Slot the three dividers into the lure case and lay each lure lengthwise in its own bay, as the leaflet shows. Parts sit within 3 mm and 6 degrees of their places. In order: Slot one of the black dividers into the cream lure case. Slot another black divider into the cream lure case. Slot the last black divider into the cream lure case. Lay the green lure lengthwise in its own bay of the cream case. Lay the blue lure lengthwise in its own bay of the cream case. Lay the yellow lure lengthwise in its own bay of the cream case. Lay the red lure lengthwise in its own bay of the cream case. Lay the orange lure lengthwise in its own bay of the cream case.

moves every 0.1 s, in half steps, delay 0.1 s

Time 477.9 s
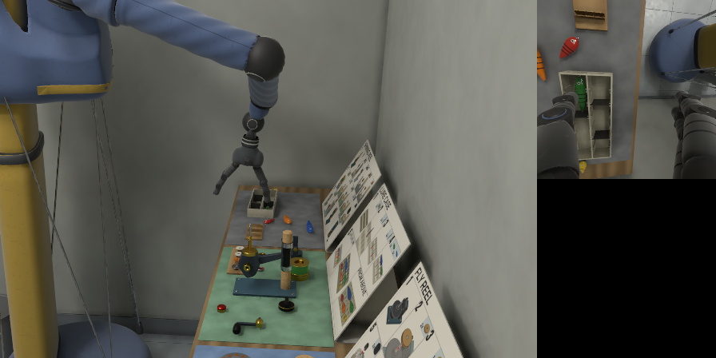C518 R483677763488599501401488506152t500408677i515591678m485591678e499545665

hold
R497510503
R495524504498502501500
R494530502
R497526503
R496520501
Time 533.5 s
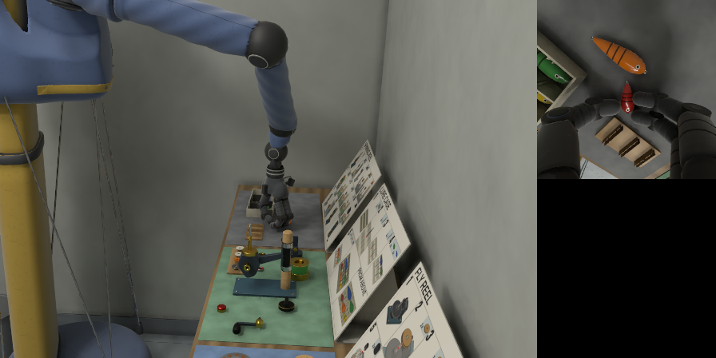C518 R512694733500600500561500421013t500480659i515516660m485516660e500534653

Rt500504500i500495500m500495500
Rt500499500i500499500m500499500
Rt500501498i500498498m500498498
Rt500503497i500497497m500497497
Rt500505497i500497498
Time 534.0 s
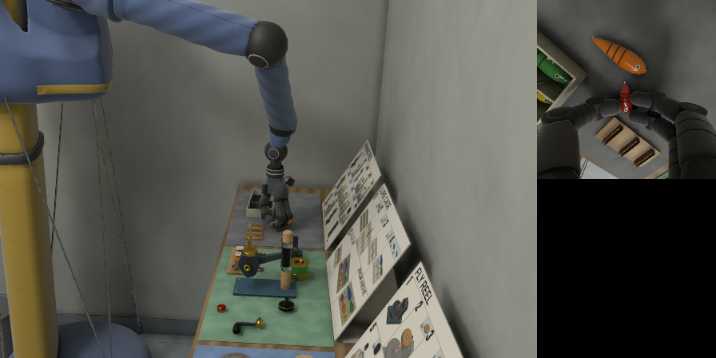C518 R512694733500600500561500421012t500480658i515515660m485514660e500534653

hold
Ri500496499m500496499
Ri500496498
R498492501
R498482501
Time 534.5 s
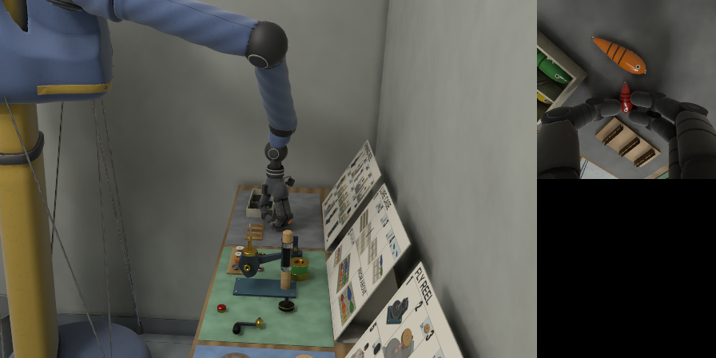C518 R512694733500600500561500421011t500481658i515515660m485514660e500533653

R498470501
R497460500
R497458500
R498464501
R498478501
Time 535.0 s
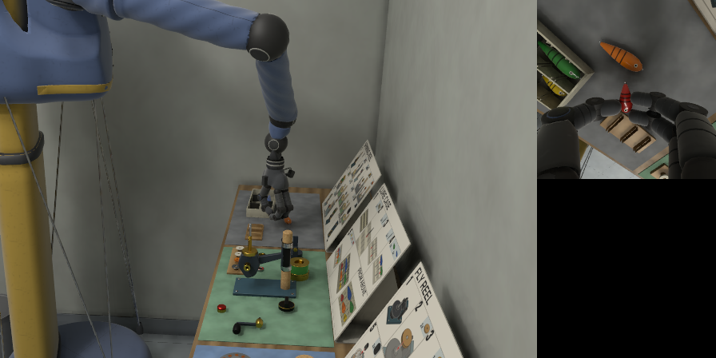C518 R512685733501600500561500421011t500481658i515515660m485514660e501528650

hold
hold
hold
R493488517503494495500
R488478535507488486500e503490503
R482466555512482474500e504484505
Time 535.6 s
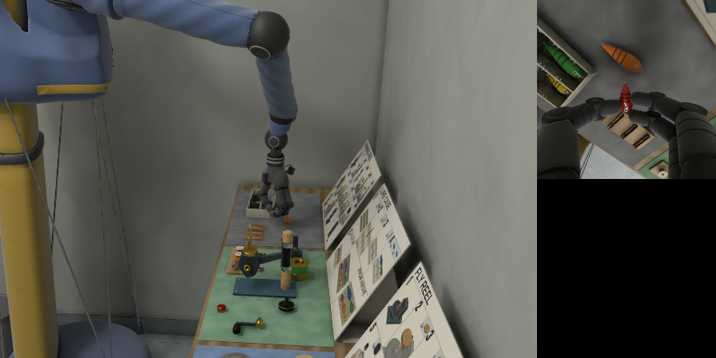C518 R512683734501600501563500422011t500481658i515515660m485514660e501527650

R474458576514474464500
R468458597512466465500
R465464612508462469500
R466480620503460479500
R467494624496458490500
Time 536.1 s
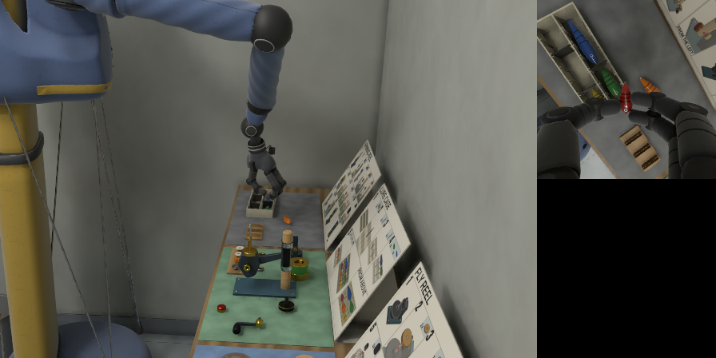C518 R505674759527595515581486443011t500481658i515515660m485514660e504524664

R469512620487460503500e505516621
R473524612481464514500e495526632
R475532599476468521500
R480534584476472524500
R484530564479480521500
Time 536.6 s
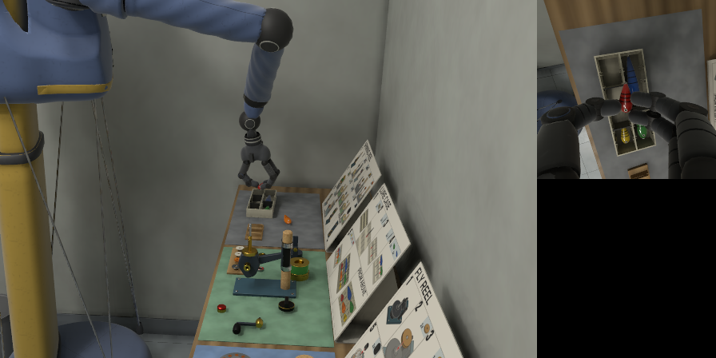C518 R499679786516598510596487473011t500481658i515515660m485514660e504528693

R489518542486486515500
R493506522492492507500
hold
hold
hold
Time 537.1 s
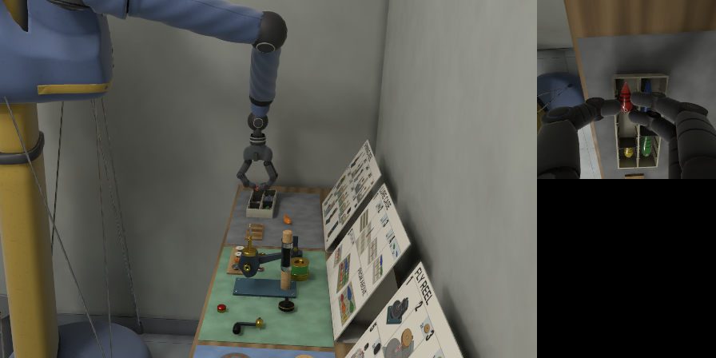C518 R496684796503600500599497486011t500481658i515515660m485514660e500531711

hold
hold
Rt500505498m500496497
hold
hold
